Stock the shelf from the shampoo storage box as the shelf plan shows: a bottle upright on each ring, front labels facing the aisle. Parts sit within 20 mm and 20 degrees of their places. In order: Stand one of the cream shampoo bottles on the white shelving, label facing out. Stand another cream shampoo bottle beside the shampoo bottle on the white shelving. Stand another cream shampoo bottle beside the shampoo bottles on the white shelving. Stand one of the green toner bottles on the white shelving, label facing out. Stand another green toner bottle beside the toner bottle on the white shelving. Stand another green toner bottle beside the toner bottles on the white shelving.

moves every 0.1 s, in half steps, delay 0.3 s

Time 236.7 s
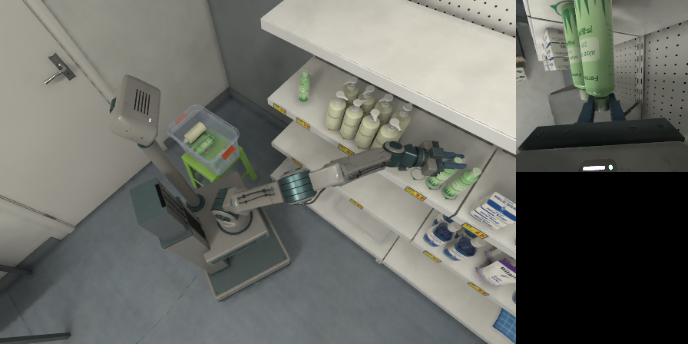C561 R648708358599510488513500599024e510686334

hold
R500504500500500500514
R500504500500500500510
hold
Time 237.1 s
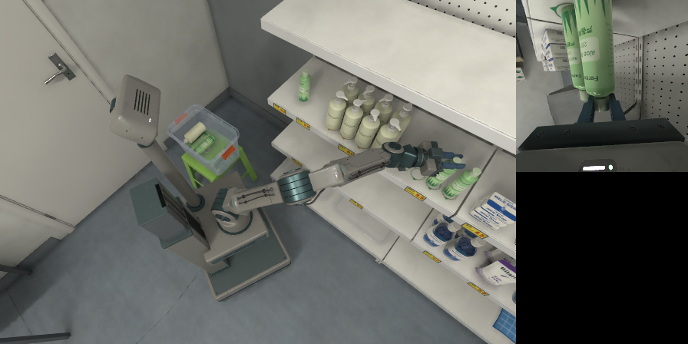C561 R648708359599510489511500599024e509686334

R478496501
R450494506
R420488508
R404488509498498500500
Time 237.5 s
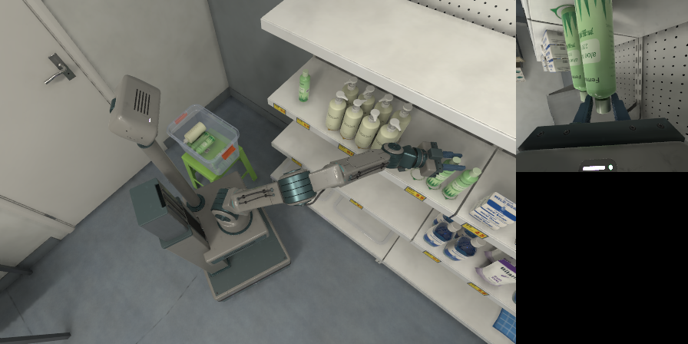C561 R648709359599510489511500599034e510686333

R397486514498486502500e409440486
R396484518499472506504e399444475
R394496535496460515500
R392512559492452524497
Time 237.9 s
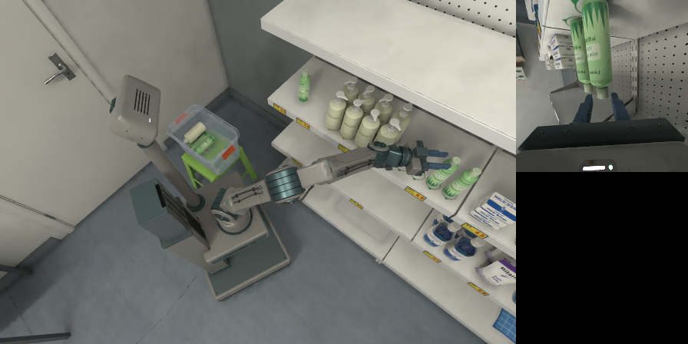C561 R634707360599510490510500599034e498677333

R388526576488450528500
R388532576485450531500
R385532579480450529500
R383532579478450528500
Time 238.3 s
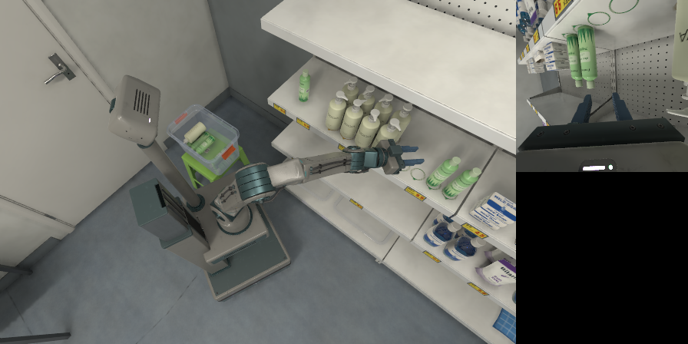C561 R612706368597519514485503599035e478666329

R381532579477450524500
R381532577475450522500e462496488
R379532578474450518500e467496495
R379532578474448514500
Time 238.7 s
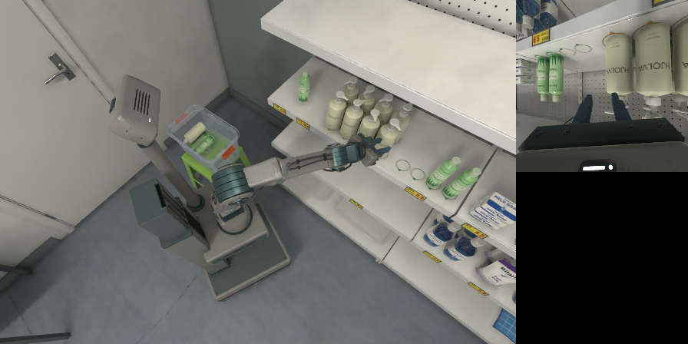C561 R586713386579543543448509585035e462662325

R378532574475448510500
R378534572475448506500
R378536574478448499500
R380538573479446497500
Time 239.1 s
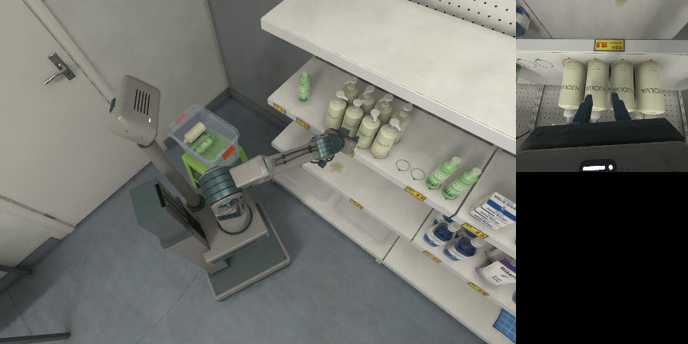C561 R562720402555560557421515560035e457662324

R382538571485444494500e516506485
R381540569486444490500e524508488
R383542569492444487500e536510486
R385542567498444486500e551514488
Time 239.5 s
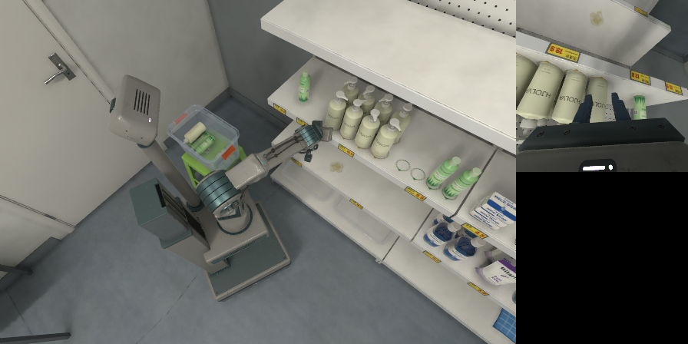C561 R541727415536569563407522530035e457663321

R387546566500442488500e562516496
R387548564502442488500
R388548562502442488500
R387550556500444488500
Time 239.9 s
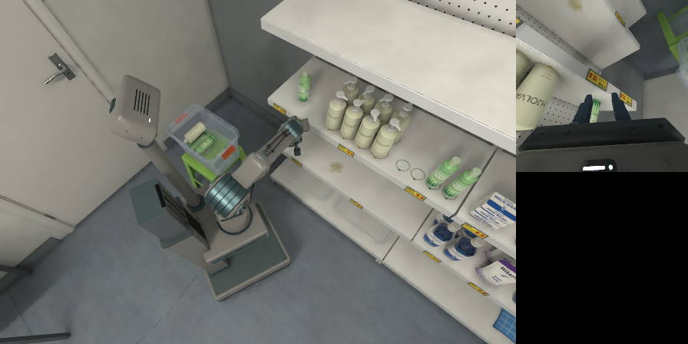C561 R517736429517571568405531491035e463664319

R389552554498444488500
R389554552498444486500
R390554550498444484500
R392556547495444483500
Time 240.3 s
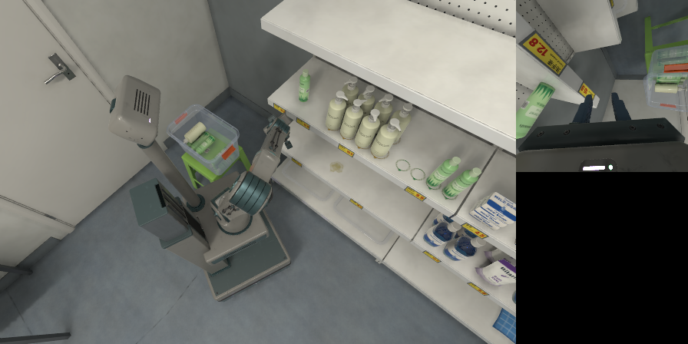C561 R494746443495570571420539455035e478668324

R394558545495444481500
R395558541495446479500
R394558535492448477500
R393556529492450475500
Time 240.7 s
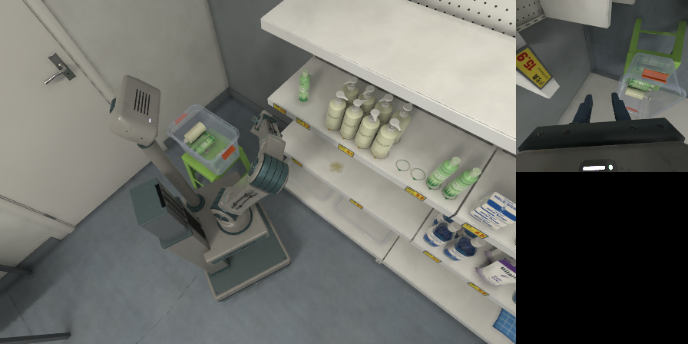C561 R472758453476574563448545427035e490670340

R394550521489452471500
R394544510489454469500
R393536503489456467500
R396532496489458465500
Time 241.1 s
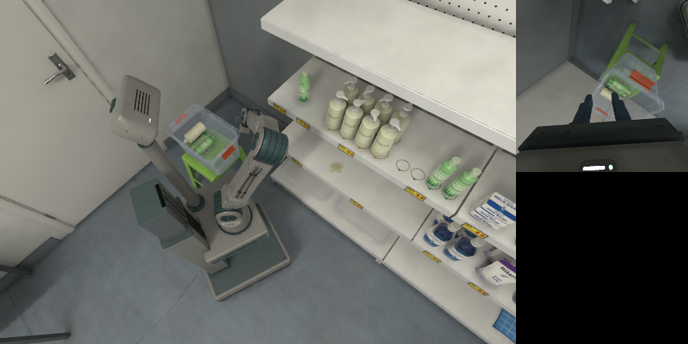C561 R450770461467582548486546412035e489671364

R397526492488460463500
R399524485490460461500
R400518481492460459500
R401514477493462457500
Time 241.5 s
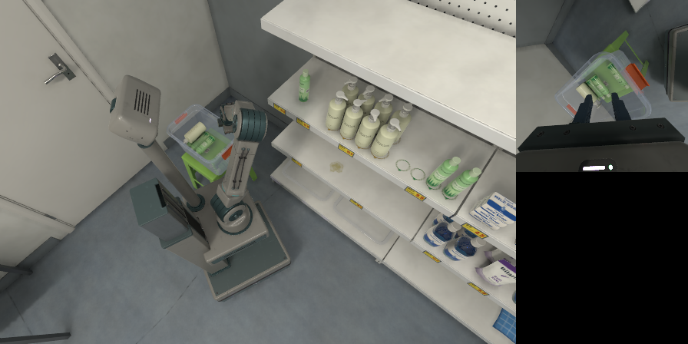C561 R429778463475592531525537410035e473670382

R407510478495464458500
R416506479500466460500
R430504481501470465500
R447502484502478473500
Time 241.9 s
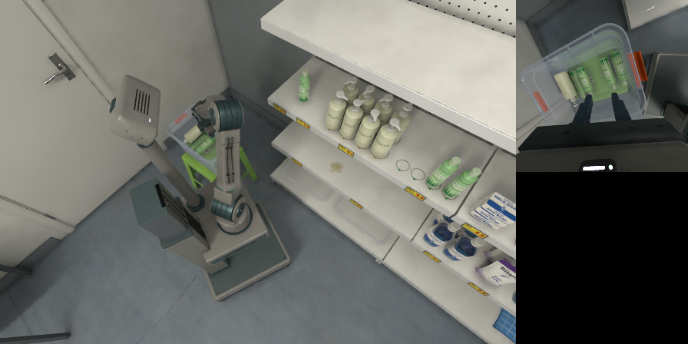C561 R408783460496598520557519420035e454671394

R470502490500486486500
R487500496501494494500
hold
hold
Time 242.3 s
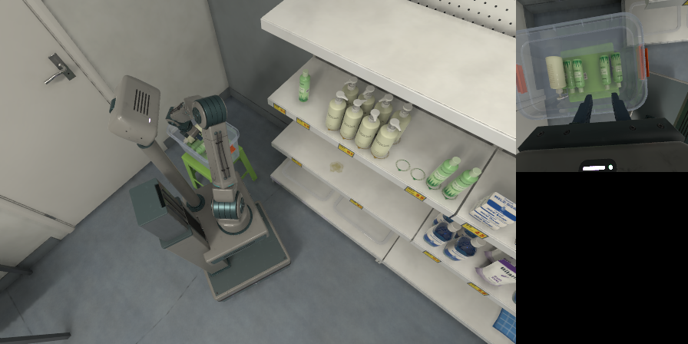C561 R394784456516597521575502433035e440674401

hold
hold
hold
hold
R502502498
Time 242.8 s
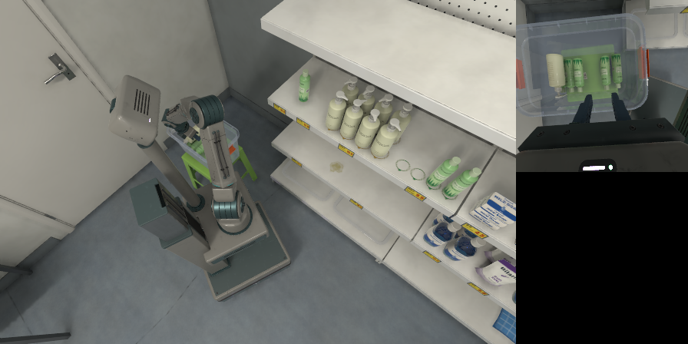C561 R392784456518596522576500435035e438675401

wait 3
R502520500489500508500
R504542501478500518500
R509568503470502527500
R508582501463500532500
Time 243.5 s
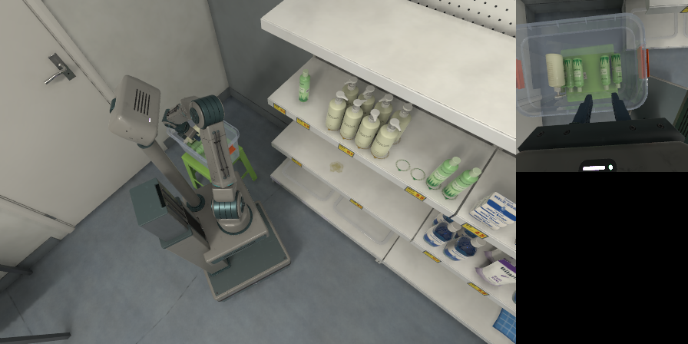C561 R392784455518596521576500435035e438675401

R508594499459500535500
R510600500459500535500
R508602497468500529500
R506604497479500520500
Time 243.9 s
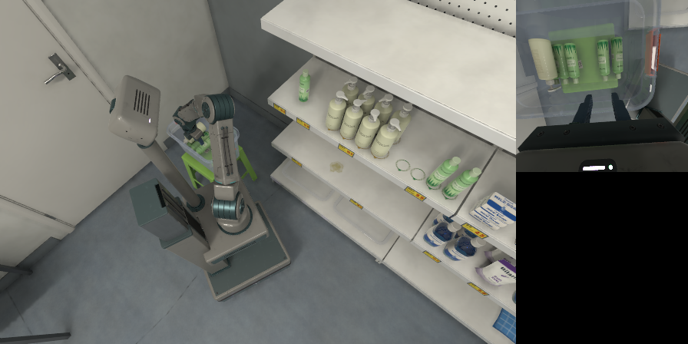C561 R394799455499600498576500435035e452689417

R503606493489500510500
R501606494
R501604494
R501598494
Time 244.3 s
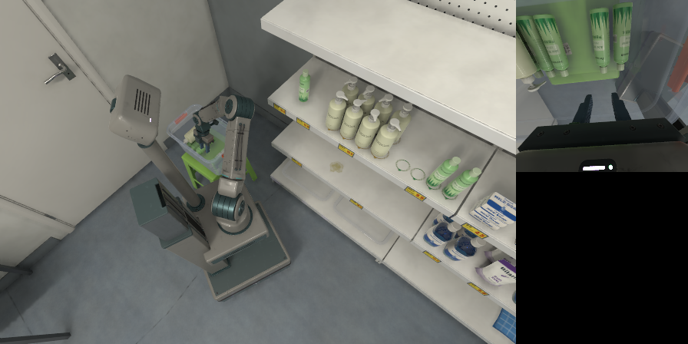C561 R395817455482596479576500435035e461705428

R503584495
R502562498
R500534498
hold
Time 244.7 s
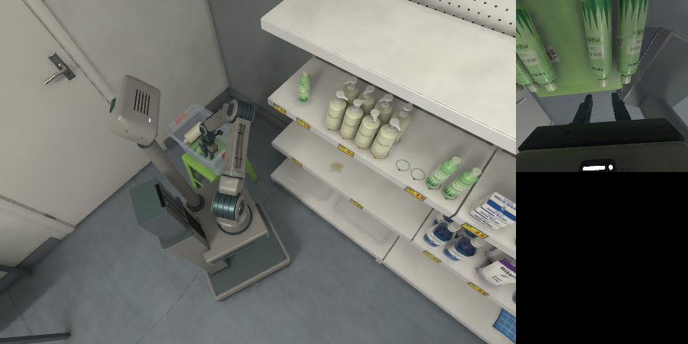C561 R395839454481595477576500435035e459720436

R500500500
hold
R500502500
R497512496
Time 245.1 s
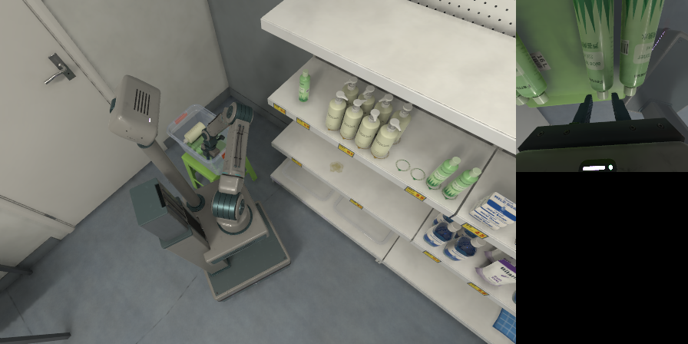C561 R396848453481596477576500435035e458726438

R495526493
R495530491502500498500
R497526492
R497522492
R497522494
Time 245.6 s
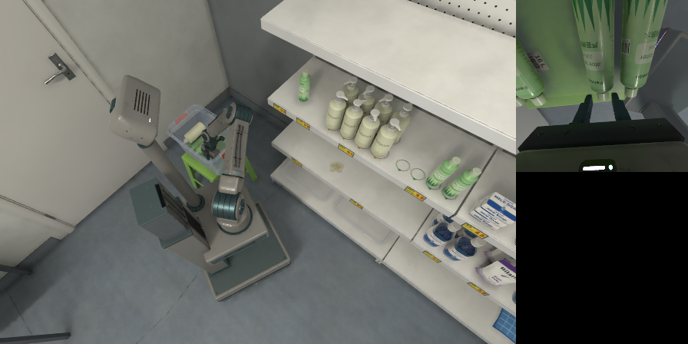C561 R395850453481596478576500435035e457727439

R495522495
R495520495
R497514496
hold
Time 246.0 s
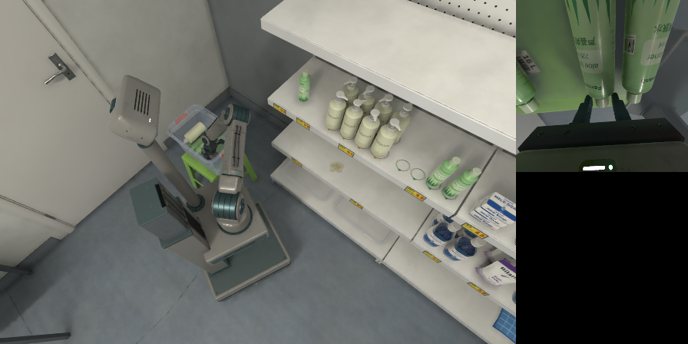C561 R394856451482596478576500436035e454730440

hold
R500500500500500500465
hold
hold
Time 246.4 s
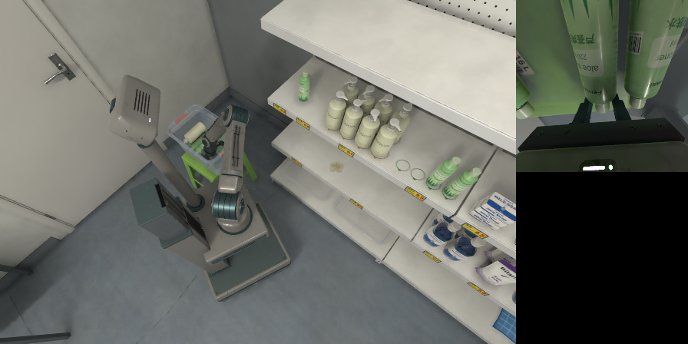C561 R394859451482596478576500435035e453732440

hold
R500496500
R500478500
R500456502
R499442506
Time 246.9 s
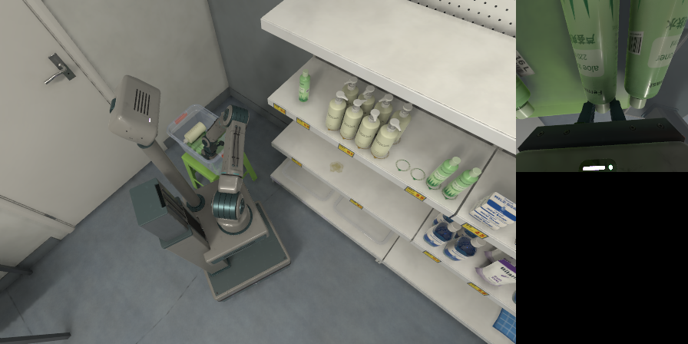C561 R394859451482596478576500435024e453732440

R499436508500500500500
R500426510498500502500
R500414510
R498402510498500502500
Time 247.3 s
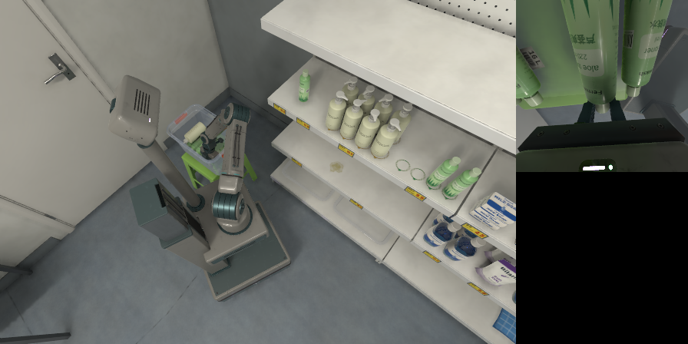C561 R393850451481596478576500435024e454727439

R496394511496500503500
R498392512494500503500
R498390512493500505500
R496386513491500505500
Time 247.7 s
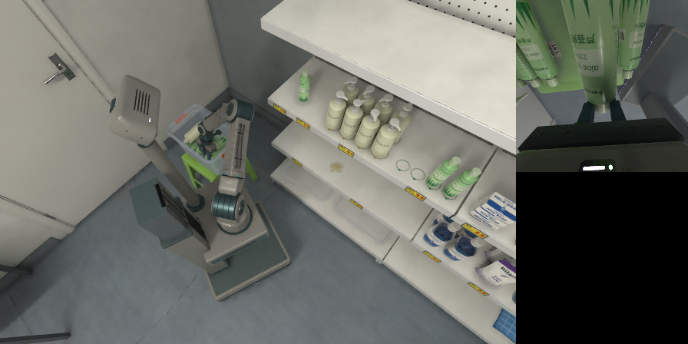C561 R393832453479595477576501435024e459717435

R496384513491500507500
R496386511491500507500
R498394510489500508500
R497416509491500507500
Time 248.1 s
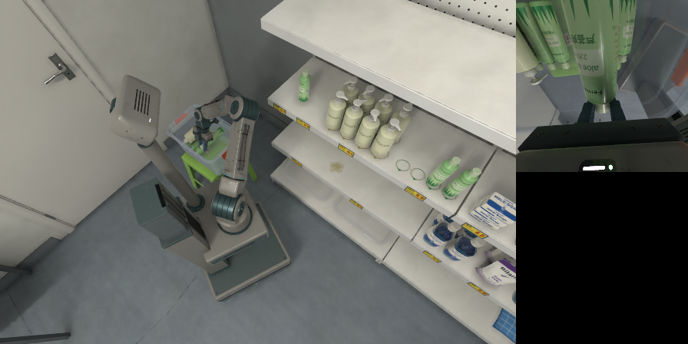C561 R392809456476593471576500435024e465708429

R497440507493498505500
R498468502
hold
hold
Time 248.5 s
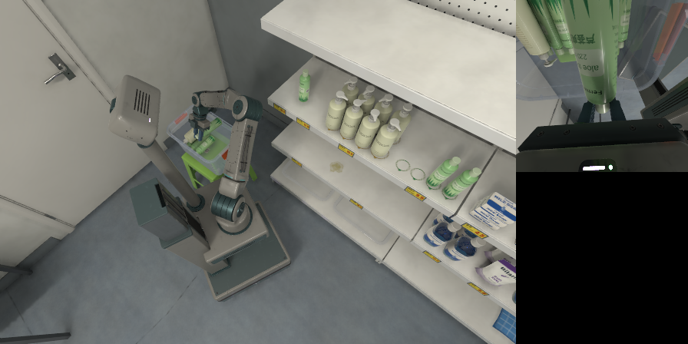C561 R392789458470589465576500435024e469702424

hold
R517490507502512502500
R537478516501526506500
R559466525501540508500
R570460532502548510500
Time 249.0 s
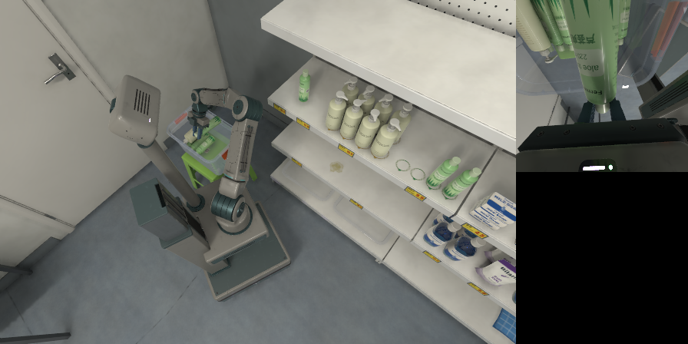C561 R391787458470588464576500435024e469702424

R580456532502554510500
R586452533502556512500
R588452531504558512500
R589452527504558512500
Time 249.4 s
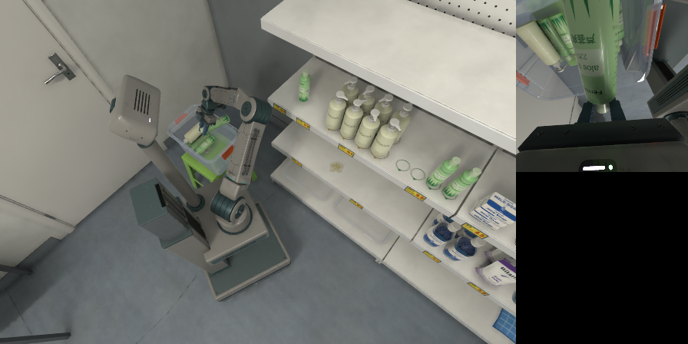C561 R402781463457586473558504419024e480697416

R591450522505558509500
R594448518505556509500
R597446511507556509500
R602446504507556509500
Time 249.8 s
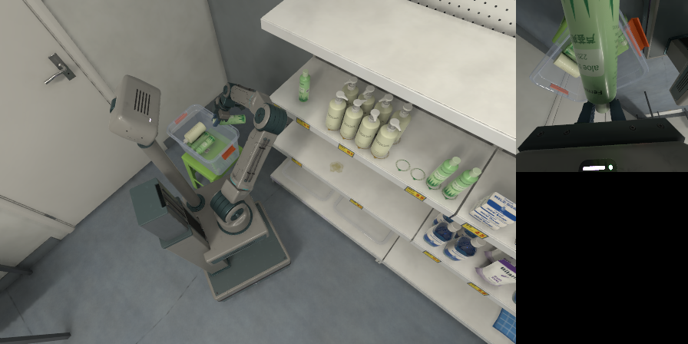C561 R419772469443582496520509402024e492690400

R605444496507558507500
R607442485507558505500
R609440471507556505500
R613440458507554505500e461456379
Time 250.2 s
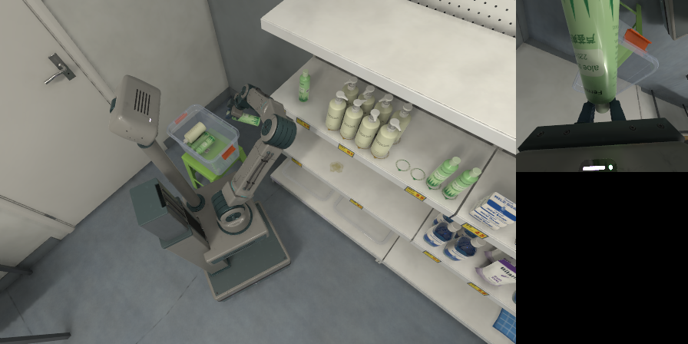C561 R439761471441577524479514403024e498682379

R614440450507554505500
R613440446509552503500
R613440446510552502500
R615438446511552504500
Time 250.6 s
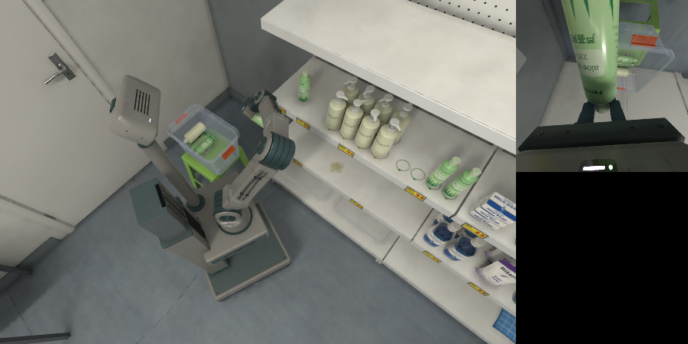C561 R462748466453573550442517420024e494673355

R617438447511554504500
R617436447512554502500
R619436447514554500500
R619436445516556498500
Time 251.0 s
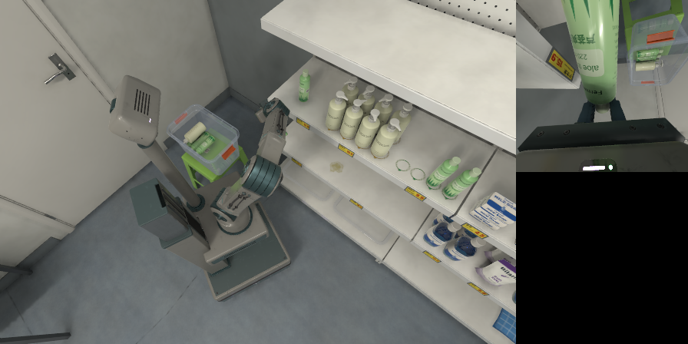C561 R485736454473567569416519449024e483668332

R621436445518556497500
R621438443517556495500
R620442441517556495500
R618448437519554495500
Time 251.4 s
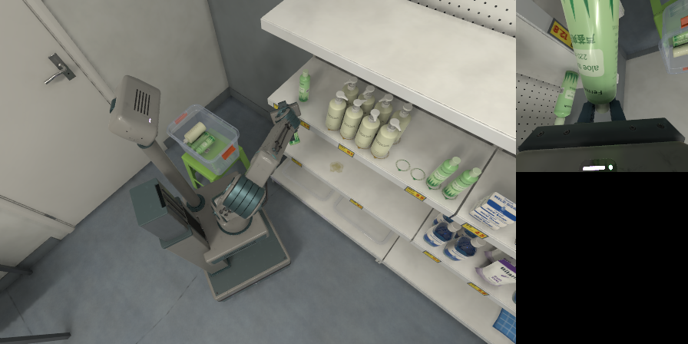C561 R509723443502559581403522486024e471667319

R615452433521554493500
R614458427523554492500
R608464426523554490500
R606468425524554488500
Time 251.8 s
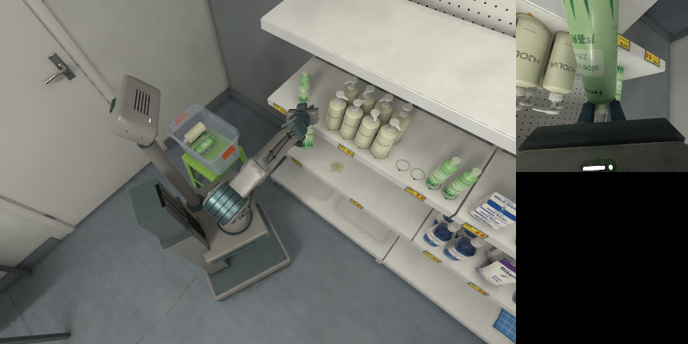C561 R533711430535548581407524527024e460666314

R605472423524552486500e500494514
R603476421524552484500e514496514
R598480418524552482500e523496519
R594482416521552480500e529496528
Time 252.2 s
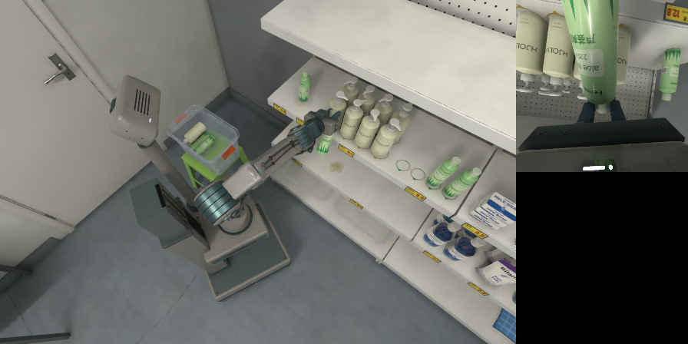C561 R555703415566532568425521563024e455664315

R592484417521552479500e535494541
R590484417519552477500e543494552
R585482420516550475500e554500548
R580482419514548474500e573512529
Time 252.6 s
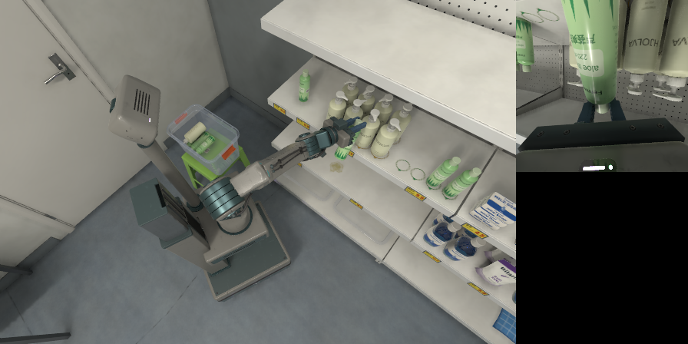C561 R575699398589512543455516588024e460664318

R580484419512550472500e596530507
R583488420510550472500e613546495
R587498432506540475500e616558488
R589506448505526477500e609564485
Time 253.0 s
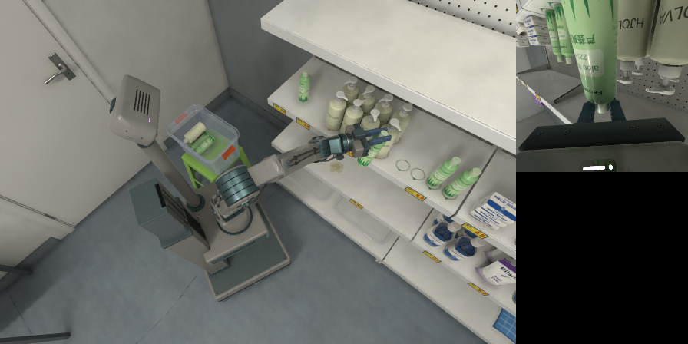C561 R593696381599492510490508599024e471665326

R587518472503504483500e590564480
R581528498502484490500e569560475
R575534515499468494500e554556467
R570536523500462498500e547556464
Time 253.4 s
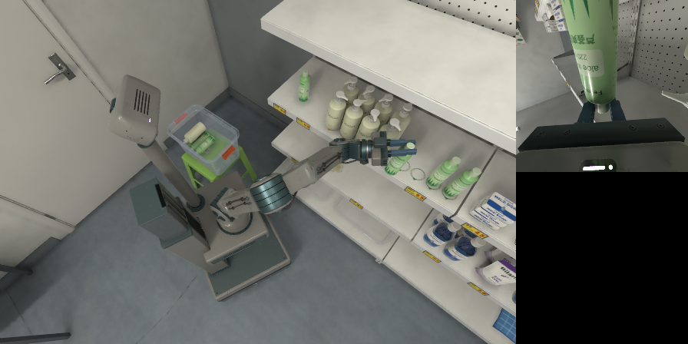C561 R613695365594473481520501598024e498679323

R558534523500466500500e540550469
R546526519498476500500e531542479
R537516516498486500500
R532508513
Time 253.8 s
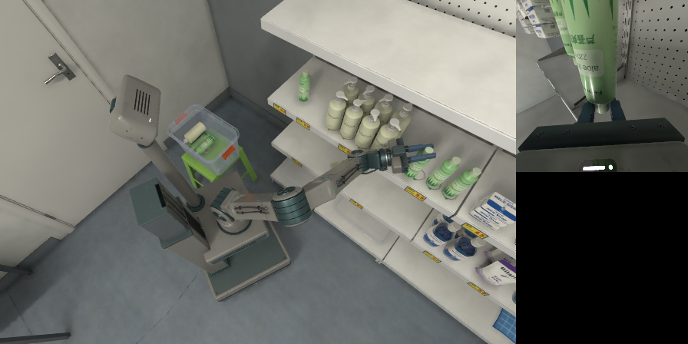C561 R627701367595470497503500600024e506687318

R520504509500496500500
hold
hold
hold
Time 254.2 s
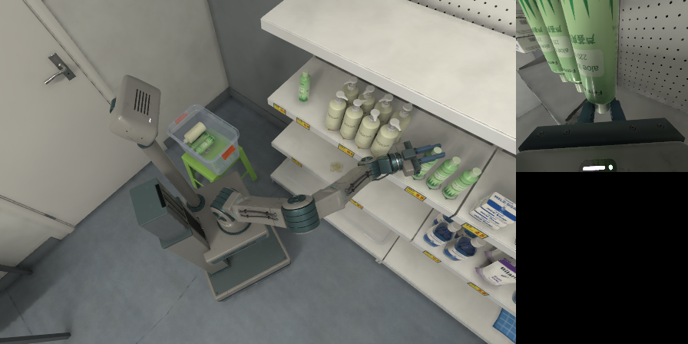C561 R635706369595470508492501600024e512695316

hold
hold
R498496500
hold
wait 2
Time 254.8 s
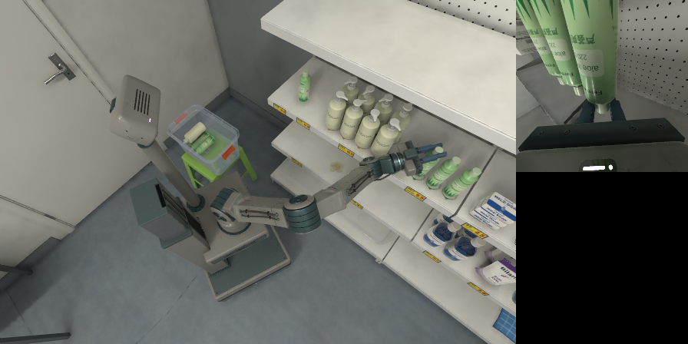C561 R636706370595470509491501600024e513695316

hold
R500502500
R500506500
R500510500
R500510500
R500510500
